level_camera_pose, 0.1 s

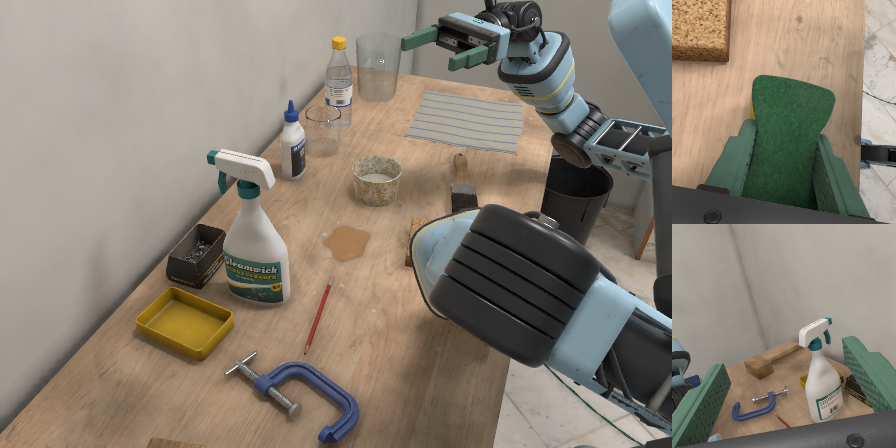R 149 360 882, -77 0 -64, -64 0 77, 90. L 215 670 673, 25 79 56, 92 0 -40, 42. Camera 1594, 0 62 78, 100 0 0
R537590470423500436436500577090 L554668418525579556592500460042

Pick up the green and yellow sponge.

L547663423519579558595500470040
